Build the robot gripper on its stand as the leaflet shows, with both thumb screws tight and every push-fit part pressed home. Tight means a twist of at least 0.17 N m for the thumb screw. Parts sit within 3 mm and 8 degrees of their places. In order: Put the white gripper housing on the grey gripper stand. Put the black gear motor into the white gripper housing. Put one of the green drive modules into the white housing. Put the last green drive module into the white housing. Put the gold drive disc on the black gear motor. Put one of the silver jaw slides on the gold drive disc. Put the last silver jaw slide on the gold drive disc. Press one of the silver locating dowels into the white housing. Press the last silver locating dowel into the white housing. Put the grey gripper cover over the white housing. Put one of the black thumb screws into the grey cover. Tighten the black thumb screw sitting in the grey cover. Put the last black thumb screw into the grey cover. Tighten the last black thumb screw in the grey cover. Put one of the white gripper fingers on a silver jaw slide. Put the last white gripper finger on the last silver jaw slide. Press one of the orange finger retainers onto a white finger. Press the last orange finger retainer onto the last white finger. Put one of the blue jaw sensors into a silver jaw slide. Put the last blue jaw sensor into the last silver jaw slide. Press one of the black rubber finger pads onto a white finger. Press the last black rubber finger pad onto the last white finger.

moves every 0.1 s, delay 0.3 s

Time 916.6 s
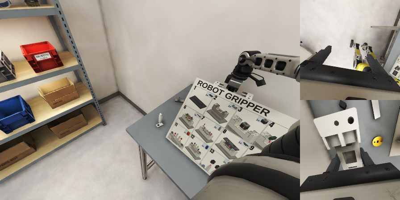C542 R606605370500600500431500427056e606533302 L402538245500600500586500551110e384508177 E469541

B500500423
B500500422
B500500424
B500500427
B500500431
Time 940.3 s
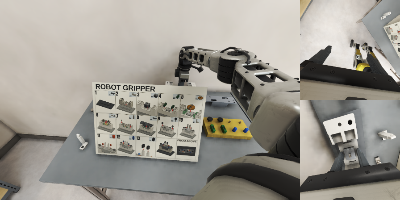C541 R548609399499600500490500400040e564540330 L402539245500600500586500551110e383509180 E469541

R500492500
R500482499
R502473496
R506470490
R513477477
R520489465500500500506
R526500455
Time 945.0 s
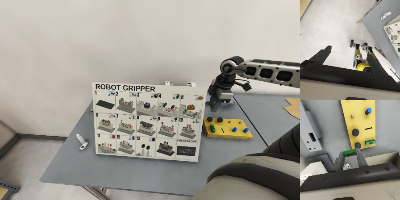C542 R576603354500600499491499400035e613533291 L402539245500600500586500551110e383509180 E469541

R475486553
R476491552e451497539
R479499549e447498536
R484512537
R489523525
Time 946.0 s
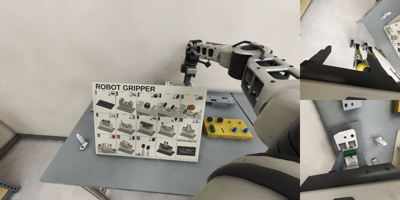C542 R555603398500600500491500400035e570535329 L402539245500600500586500551110e383509180 E469541

hold
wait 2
R500501500
R500503500
R500504500
R500505500
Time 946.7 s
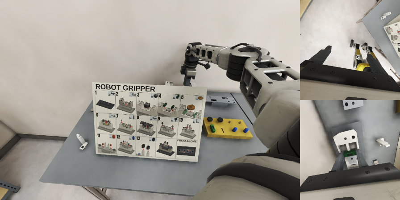C541 R556604399500600500491500400035e569537329 L402539245500600500586500551110e383509180 E469541

R500507500
R500510500
R500513500
R500515500
R500516500
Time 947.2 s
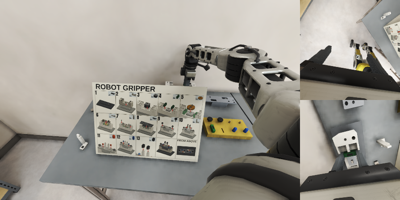C541 R556607399500600500491500400035e569538329 L402539245500600500586500551110e383509180 E469541

R500515500
hold
R500516500
hold
hold
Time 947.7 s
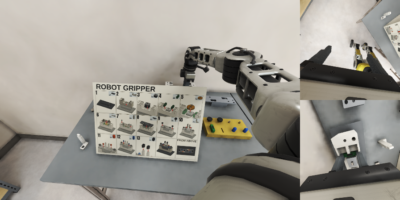C541 R556609400500600501491501400035e567540330 L402539245500600501586500551110e383509181 E469541

R500508500
R500502500499500500511
R500501500
R500500500
hold
hold
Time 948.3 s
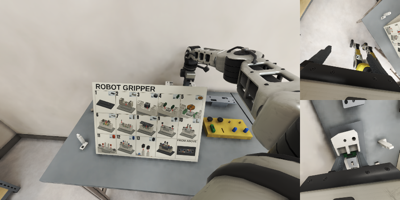C542 R556609399500600500491500400046e568539329 L402539245500600500586500551110e383509180 E469541

hold
R500491500
R500482499500501500500
R502474493500508500500
R504471487500517500500
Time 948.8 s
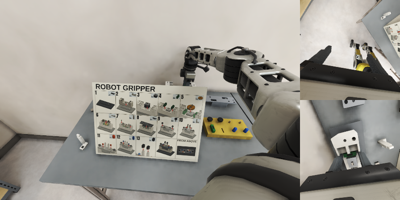C542 R556608399500600500491500400046e568539329 L402539245500600500586500551110e383509180 E469541

R507478481500526500500
R507489476500532500500
R508497474500535500500
R508500473500536500500
R508502473499536501500
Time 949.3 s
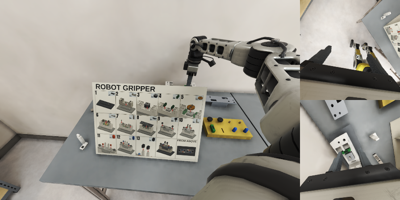C541 R558596392500600500462500408046e579532325 L402539245500600500586500551110e383509180 E469541

R507504474499536501500
R508505474499536500500
R508505474500535500500
R508505473500535500500
R507505473500536500500
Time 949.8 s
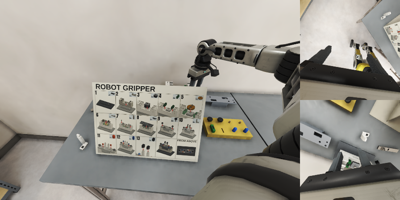C541 R562596378500600500412500452046e594532315 L402539245500600500586500551110e383509180 E469541

R507504474499536500500
R508504474499536500500
R508505474500536500500
R508505473500535500500
R508504473499535501500
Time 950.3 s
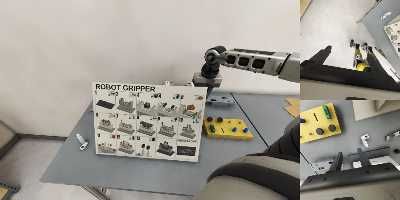C541 R566599363500600500401500517046e604532305 L402539245500600500586500551110e383509180 E469541

R508504474500536501500e513502478
R508505474500536500500e512504478 Le499502501
R508505473499535500500
R507506474499535500500
R508510474499536500500
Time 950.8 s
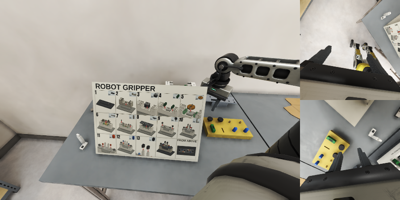C542 R570601349500600501433499574046e612532293 L402538245500600500586500551110e383508180 E469541

R507515475500535500500
R507519477500532500500
R505520484500522500500e503502490 Le500500499
R502518492500512500500
R500511498
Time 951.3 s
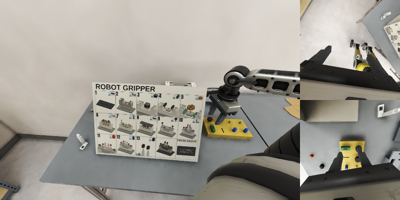C541 R574607334500600500493500600046e617532281 L402539245500600500586500551110e383509180 E469541

hold
hold
hold
R501505500
R502511501
R501512501
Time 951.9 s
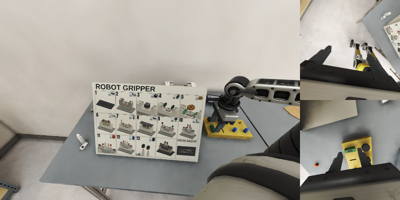C541 R575613331500600500509500600046e618533279 L402539245500600500586500551110e383509180 E469541

R500510500
R500508500
R500506500
hold
hold
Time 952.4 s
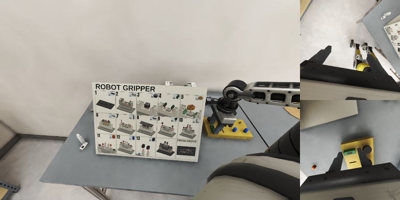C542 R575618331500600500509500600046e617533281 L402539245500600500586500551110e383509180 E469541

R500500500500500500460
R500500500500500500460
R500500500500500500465
hold
hold
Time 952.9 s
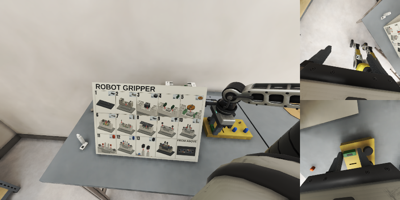C541 R575619331500600500509500600035e617533282 L402539245500600500586500551110e383509180 E469541

hold
R500492500
R500483502
R500475510
R501471522
R501471537
R500473547
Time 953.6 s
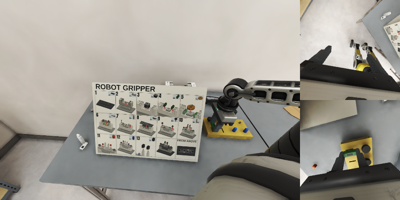C541 R575614332500600500509500600035e617532280 L402539245500600500586500551110e383509180 E469541

R500477546
R500481539
R500486529
R500491519
R500496509
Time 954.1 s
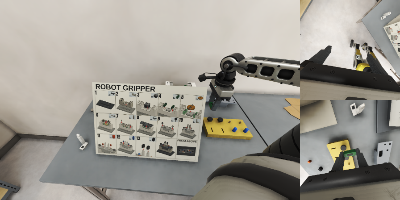C542 R576600353500600500509500600035e613532291 L402539245500600500586500551110e383509180 E469541

R500499503
hold
hold
B500500501
B500500511
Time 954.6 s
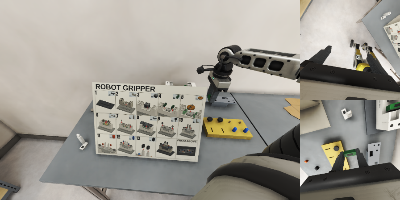C541 R576597360500600500509500600035e610532297 L402539245500600500586500551110e383509180 E469541

B500500528
R499500500 B500500545
L499500499 B500500553
R499500500 B500500553
B500500543
B500500526
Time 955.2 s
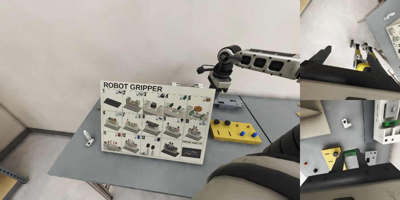C542 R576597360500600500509500600035e610532297 L402539245500600500586500551110e383509180 E469541

R501500500
R502500500 L501500501
hold
hold
hold
